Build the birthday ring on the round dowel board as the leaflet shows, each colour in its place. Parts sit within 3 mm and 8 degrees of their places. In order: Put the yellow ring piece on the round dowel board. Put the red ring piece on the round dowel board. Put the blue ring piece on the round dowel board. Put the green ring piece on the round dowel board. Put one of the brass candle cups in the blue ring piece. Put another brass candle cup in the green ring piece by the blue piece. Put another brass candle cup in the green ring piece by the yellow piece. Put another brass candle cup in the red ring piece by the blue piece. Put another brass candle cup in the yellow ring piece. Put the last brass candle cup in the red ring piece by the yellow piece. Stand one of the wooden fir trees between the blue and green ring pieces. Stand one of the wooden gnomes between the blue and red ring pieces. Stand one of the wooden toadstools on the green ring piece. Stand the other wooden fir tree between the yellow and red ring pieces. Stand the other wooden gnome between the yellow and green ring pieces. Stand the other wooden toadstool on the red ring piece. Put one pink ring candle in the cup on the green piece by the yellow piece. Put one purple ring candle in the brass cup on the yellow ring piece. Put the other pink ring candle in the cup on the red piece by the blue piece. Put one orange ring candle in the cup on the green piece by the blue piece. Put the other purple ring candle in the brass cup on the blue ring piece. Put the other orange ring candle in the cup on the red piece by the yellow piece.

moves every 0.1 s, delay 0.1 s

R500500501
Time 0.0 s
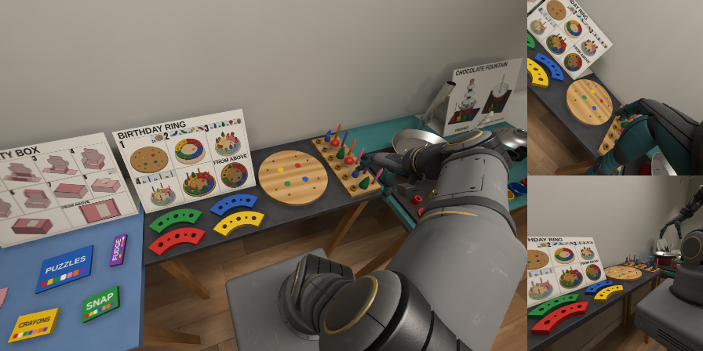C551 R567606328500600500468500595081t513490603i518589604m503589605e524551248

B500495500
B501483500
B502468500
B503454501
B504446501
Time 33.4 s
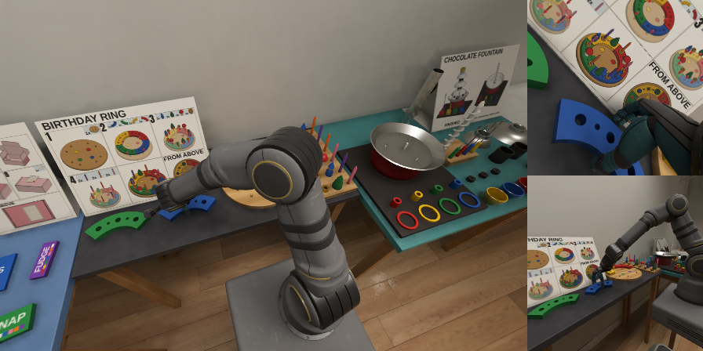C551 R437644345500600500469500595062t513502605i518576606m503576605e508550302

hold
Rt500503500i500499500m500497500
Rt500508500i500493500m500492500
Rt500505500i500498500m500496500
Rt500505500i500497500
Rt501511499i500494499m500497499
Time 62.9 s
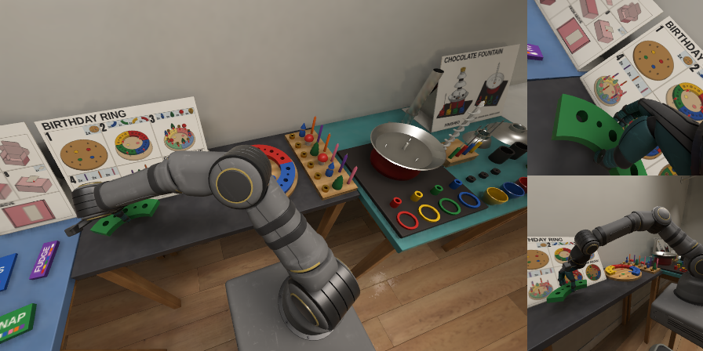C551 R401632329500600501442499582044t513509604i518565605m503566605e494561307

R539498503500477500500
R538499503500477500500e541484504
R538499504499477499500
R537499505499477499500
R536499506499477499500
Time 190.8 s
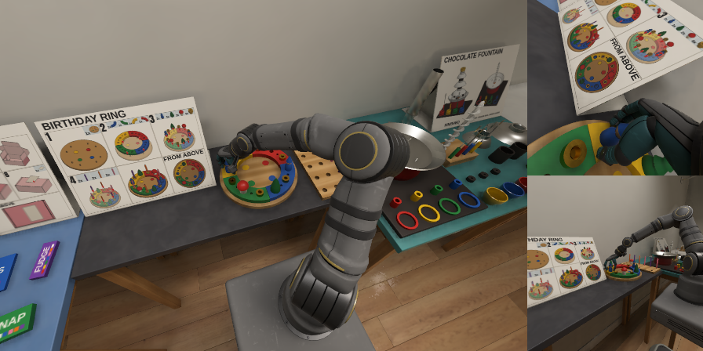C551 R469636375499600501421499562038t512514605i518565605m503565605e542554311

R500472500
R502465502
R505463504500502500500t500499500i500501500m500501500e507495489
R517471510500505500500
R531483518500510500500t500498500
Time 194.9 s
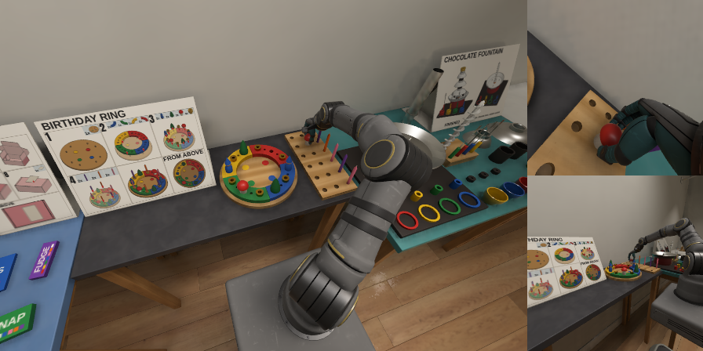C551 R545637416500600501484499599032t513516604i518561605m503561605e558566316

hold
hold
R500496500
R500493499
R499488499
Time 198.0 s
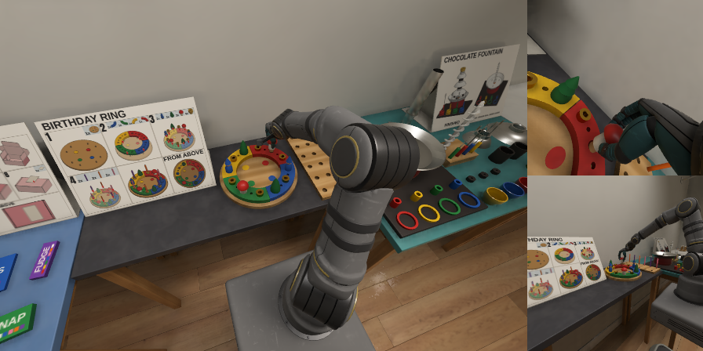C551 R507628400502599515476486596026t513519604i518558605m504559605e536547302

R499502500507500499500
R500503499505500499500
R501501500506500499500e458501492
R500501500507500499500e457503492
R501498501508500498500e460505492
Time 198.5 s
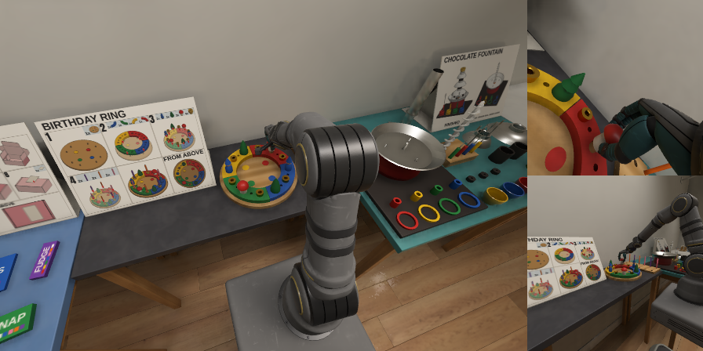C551 R507630400504597524475477594026t513519604i518558605m504559605e521546299

R502498502507501498500t502509498m499496498e472505495
R502497503505501498500
hold
R501499501
hold
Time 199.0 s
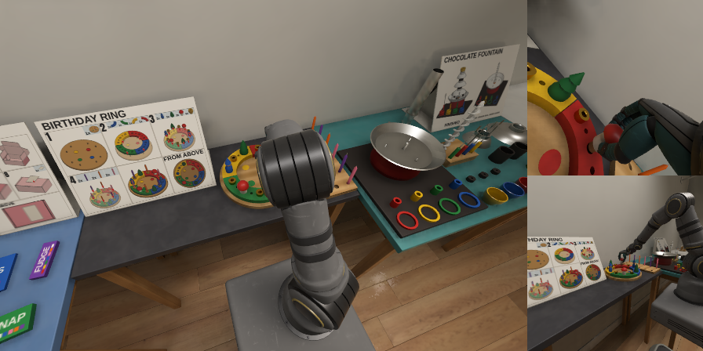C551 R507629400506594533475469592026t514519604i518558605m503558605e510547297

hold
R500501500499500499500
R500502501499500498500
R500503501
R500504501t499509498i500494499m501497499
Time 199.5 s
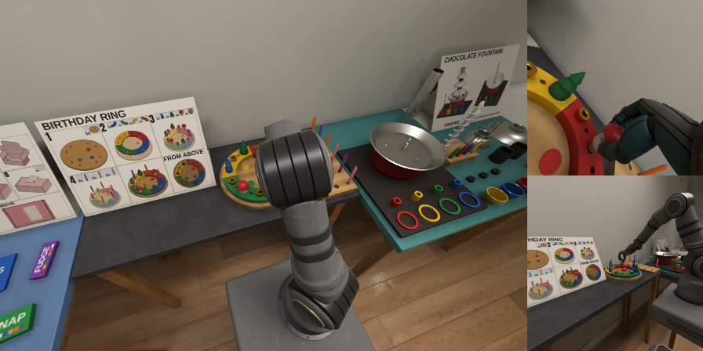C551 R507629400507594533475470592026t514519604i518558605m502558605e510547297

R500506500500500499500
R500507500
R500509500
R500509500
R501507500
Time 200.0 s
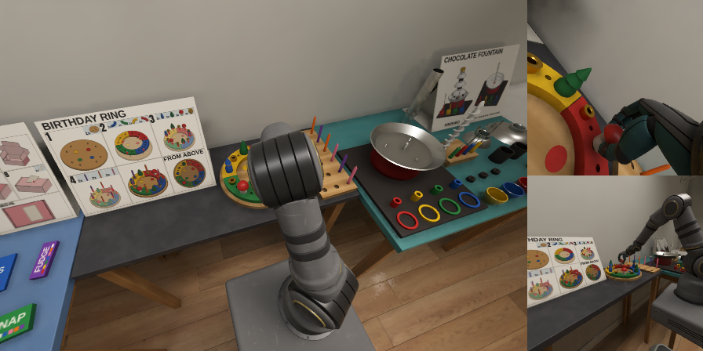C551 R507632400508594533474470592026t513519604i518558605m503558605e507549298

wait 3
Rt500504499i500497499m500498499
Rt500499500i500499500m500499500
Ri500501500m500501500
Rt500498500i500502500m500502500
Rt500498500i500502500m500502500
Rt500497500i500503500m500503500
Rt500492500i500509500m500508500
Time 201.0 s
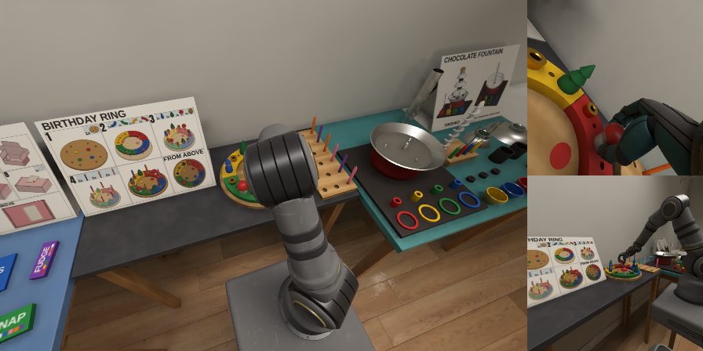C551 R507634400508594533474470592031t513517604i518561606m503561605e506549299

Rt500489501i500512500m500511501
Rm500509500
Rt500495500
hold
hold
hold
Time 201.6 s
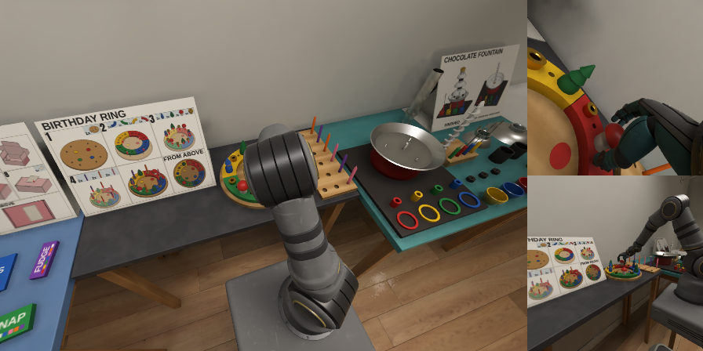C551 R507634400508594533474470592054t513506604i518573606m503573605e506550299

hold
R500495500
R500489499
R500481497
R500477496
R501474494
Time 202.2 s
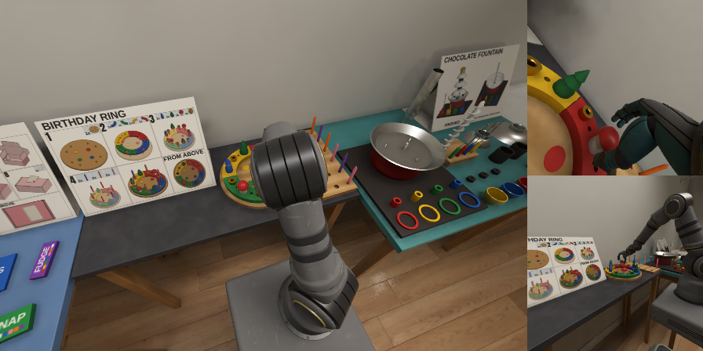C551 R507631400508594533474470592054t513506604i518573606m503573605e508548297

R504474493
R508478492
R511482492
R513486492499500501500
R514487493e526495489
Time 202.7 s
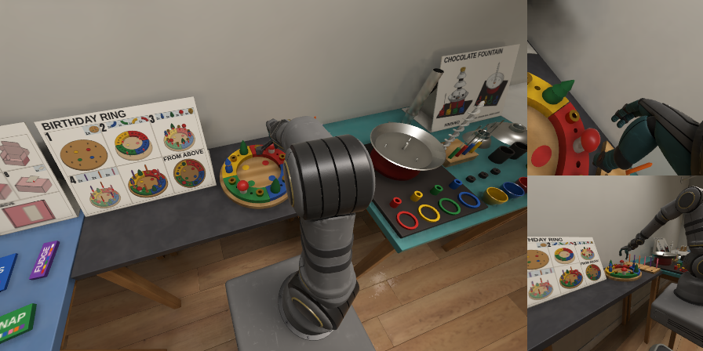C551 R509620396508594533474470592054t513506604i518573606m503573605e518543291

R511489495500500500500e521496492
Re512498495
hold
hold
hold
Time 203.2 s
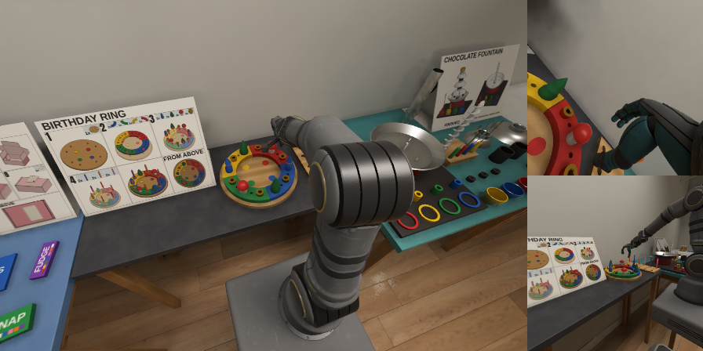C551 R513616395508594533474470592054t513506604i518573606m503573605e525542288

Re496500500
hold
Re492500500
hold
Re490501499
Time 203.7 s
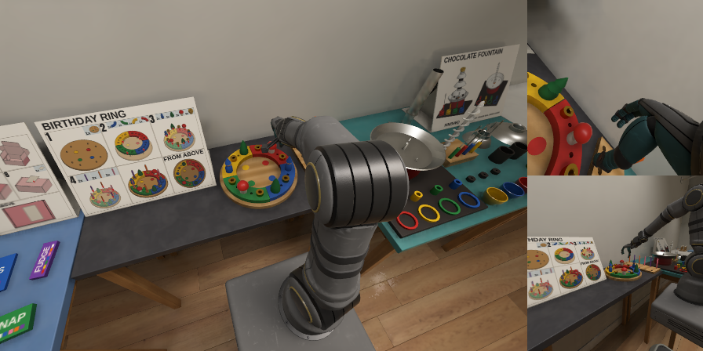C551 R513617395508594533474470592054t513506604i518573606m503573605e524542288

Re489501499
Re486502499
Re485502499
Re481503499
Re475505499
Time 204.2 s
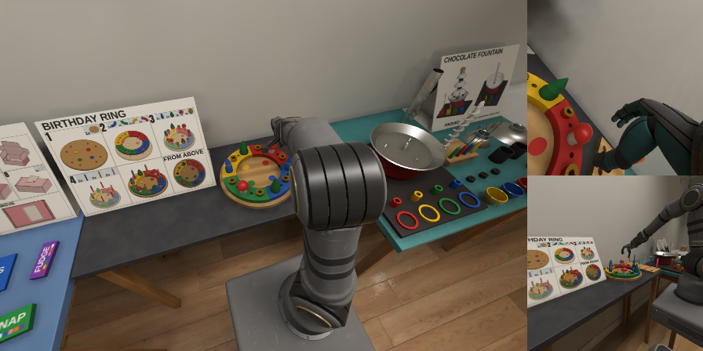C551 R513617395508594533474470592054t513506604i518573606m503573605e519542287

Rt500502500e467507499
R510497495498501501500t500503500i499500500e472506495
R526494486496502501500t500507500i499497500m500498500e488501490
R543493477493504502500t500503500i500498500m500497500e499498486
R554494471491505503500t500502500i500496500m500495500
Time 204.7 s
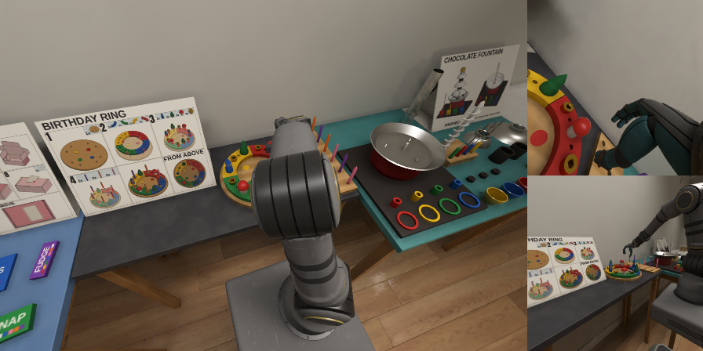C551 R517616392508595530475472593049t513510604i518572606m503572605e509544285

R559496469489506504500t500503500i500496500m500495500
R560497469488507504500i500495500m500495500
R561498469488507504500t500504500i500495500m500495500
R562498469488507503500t500504500i500495500m500495500e508499508
R562498469488506503500t500504500i500494500m500495500e517497508
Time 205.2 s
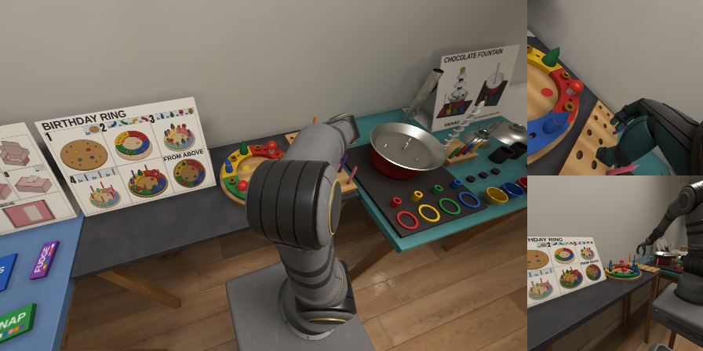C551 R542614378504599515485486598038t513514604i518565606m503564605e509544283

R560498470489506503500t500503500i500494500m500495500e523496508
R556500474491505503500t500504500e530495505
R552503480493504502500t500501500m501500500
R545510487t500506499i500496499m500498500
R538516492t499500500i500499500m500499500e571497475
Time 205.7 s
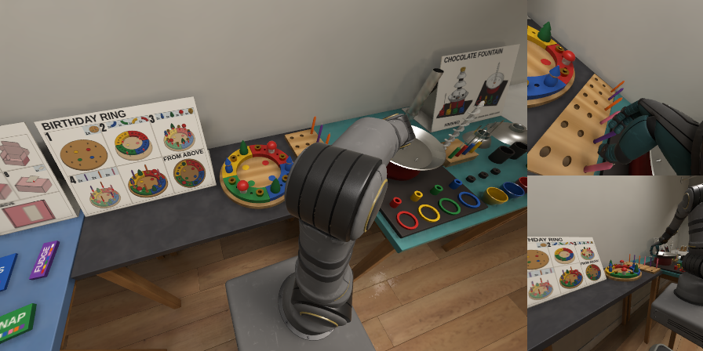C551 R564614367500600502492498600028t513518604i518559606m503559605e519542285

R526523495t500504499i500497499m500498499e570502473
R514529498t500499500i500502500m500501500e555506481
R504531500m500501500e532506495
R498528501t500499501e518505503
R498522502e511503505
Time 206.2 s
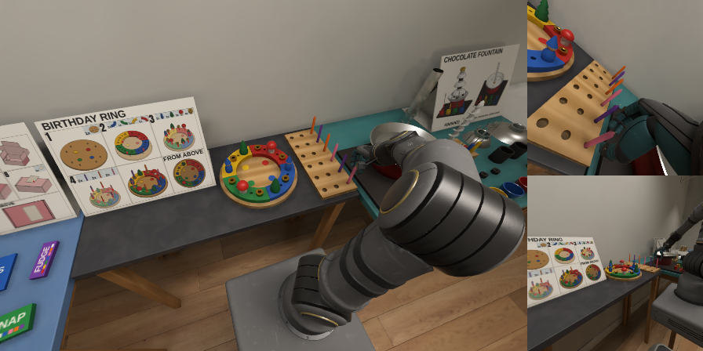C551 R574625365500600500493500600026t513520604i518558605m503559605e544543278

R499517502e509503505
R499511502
hold
hold
R500500500t500501500
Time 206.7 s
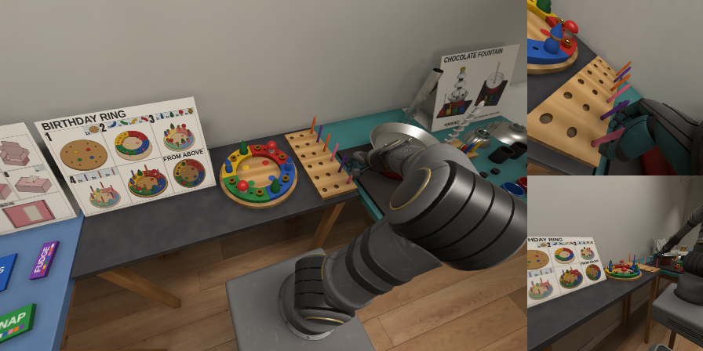C551 R574631365500600500493500600026t513520605i518559605m503559605e548544279

Rt500506500i500496500m500496500
hold
Rt500505500i500496500m500496500
Rt500505500i500496500m500496500
Rt500505500i500496500m500496500
Rt500505500i500496500m500496500
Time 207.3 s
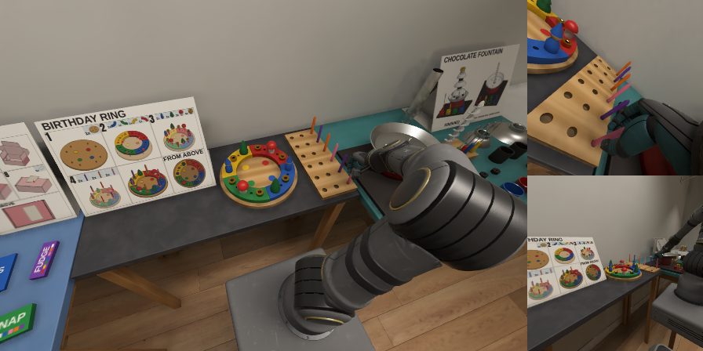C551 R574631365500600500493500600015t513527605i518554605m503554605e548544279

Rt500505500i500496500m500496500
Rt500505500i500496500m500496500
Rt500505500i500495500m500495500
Rt500500499i500495500m500501500
Rt500505498i500499499m500499499
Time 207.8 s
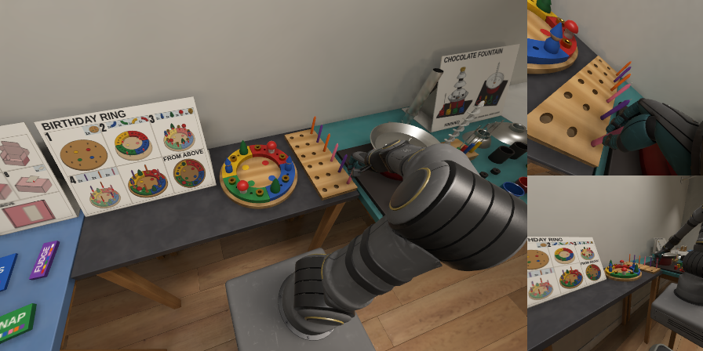C551 R574631365500600500493500600004t513532605i518548606m503549605e548544279

Rt501509497i500497499m500498499
Rt501510497i500497498m500497499
hold
Rt500507498i499496498m501496498
hold
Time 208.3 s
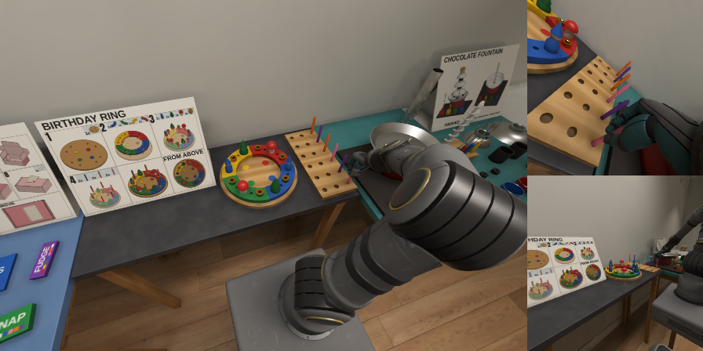C551 R574631365500600500493500600001t513535604i518547605m503550605e548544279

R500498501
R501495501
R501493501
R500492501
R499491501
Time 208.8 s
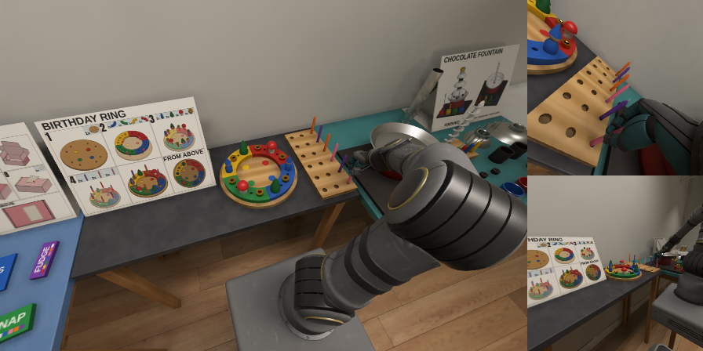C551 R574630365500600500493500600001t513534605i518547605m504550605e547543279

R499490501
R500489500
R500487500
R500487500
R500488500
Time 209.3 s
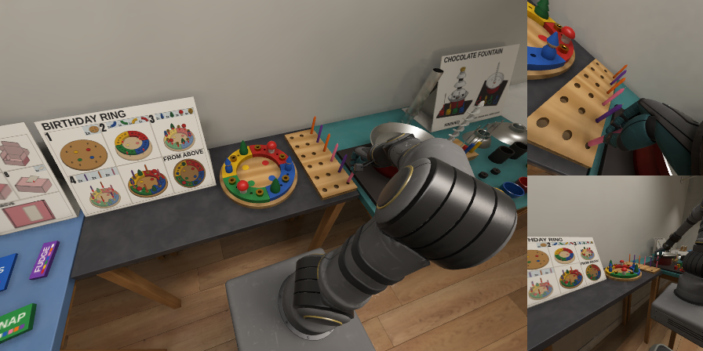C551 R574626365501600500493500600001t513535605i517546604m504550605e543542279

R501492500
Ri500499500m500495498
hold
hold
R497497500
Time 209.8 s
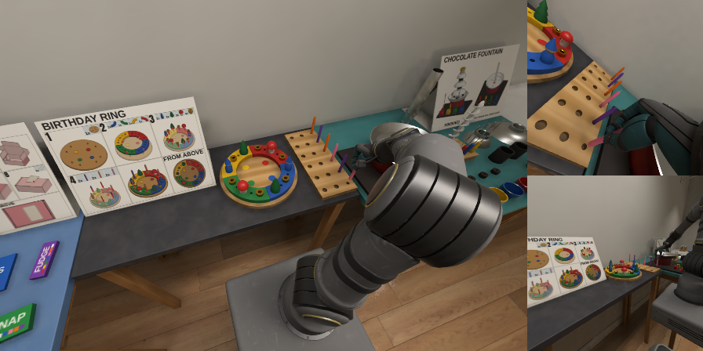C551 R574622365500600500493500600001t513535604i518547605m503550605e540542280

R493493499
R488487497
R484483495
R478478494
R472474495500499500500t499507497i500497499m500494497
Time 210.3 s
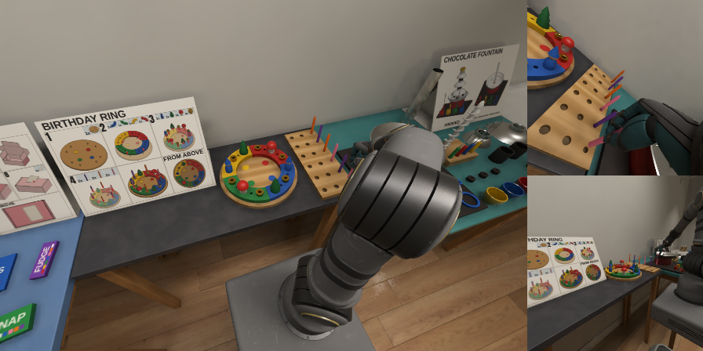C551 R571619364500600500493500600001t514535604i518547605m503550605e530541282

R461474499500496501500t499508497e445509504
R453477505500493501500t499509496i500496498m501493497e456510497
R445483509500490501500i500497499e464510492
R441486511500488500500e469510491
R438488512500487500500e474509490
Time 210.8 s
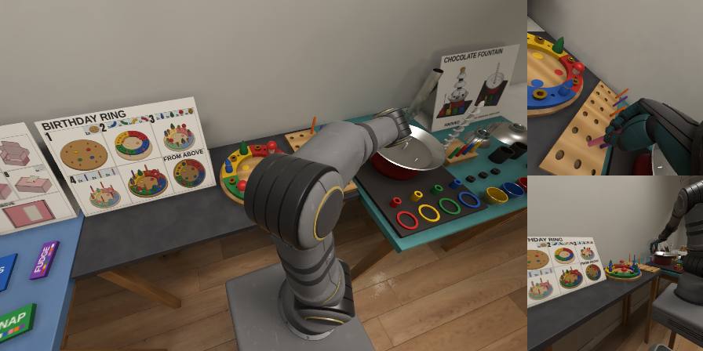C551 R554609364500600501487500599000t514536604i518545604m504550605e507545284

R438488513500487500500e479508489
R437491510500487501500e481508488
R436495506500488501500e480510485
R436499500500489500500e478512481
R436501495501490500500e477514477
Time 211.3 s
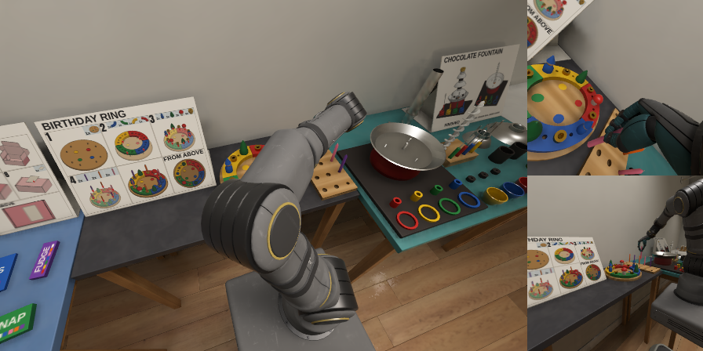C551 R530605368501600501470500595000t514536604i518545604m504550605e496549278

R436502492501491500500e478514475
R436502491501491500500e481514475
R436503490501491499500e484514475
R436503490501491499500e487514477
R439503490501491500500t498508497i499499499m500492496
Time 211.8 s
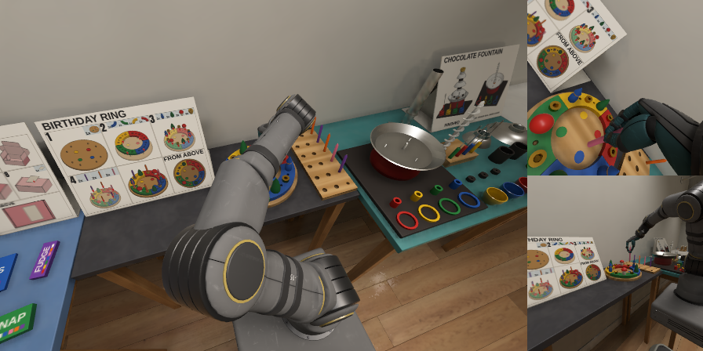C551 R500605365502600502455499589000t514536604i518545604m504550605e487555268

R443504492501492500500
R452506493501493500500
R461511495501494500500
R475518496t498505499i500501501m501494498
R487524498
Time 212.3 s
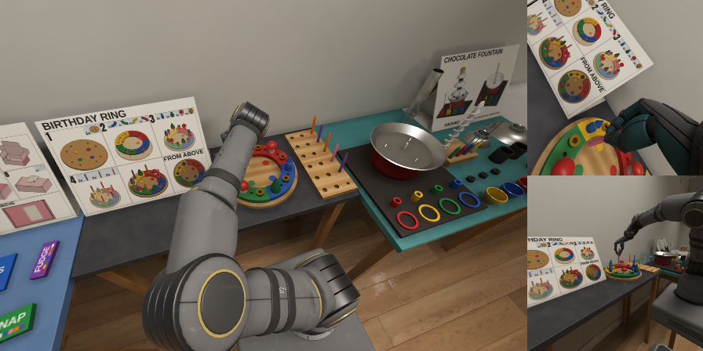C551 R476608361503600504446498584000t514535604i517545604m503549605e483560261

R496524500
R500521501t498505498
R501516501
R501513500
R501507501
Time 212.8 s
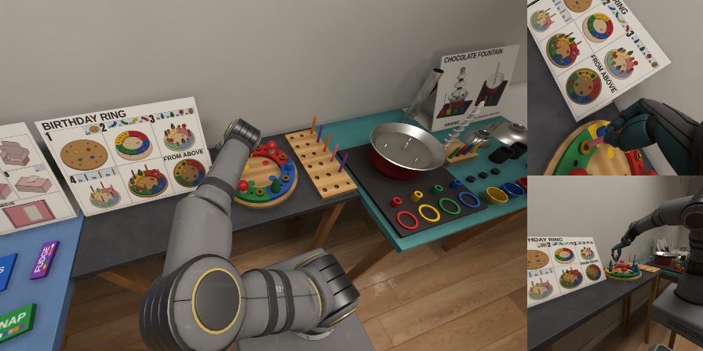C551 R473617361502600504444498583000t513535604i517546605m504550606e482561261

hold
hold
hold
R502501501501500500500
R503502501503500499500
hold
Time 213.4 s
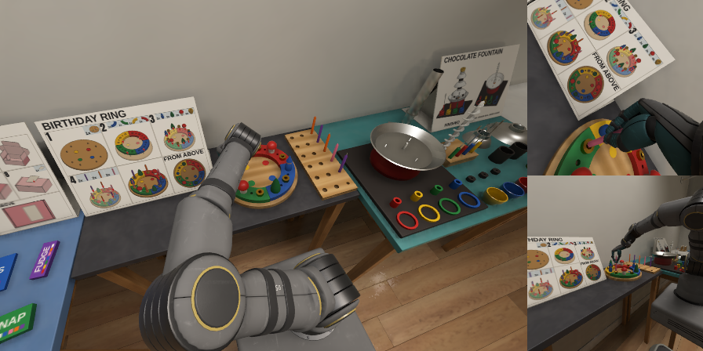C551 R473619361502600505444497583000t513535604i517546605m504550606e482561262

R502502500
R501502500
R500503500
R500503501
R500503501
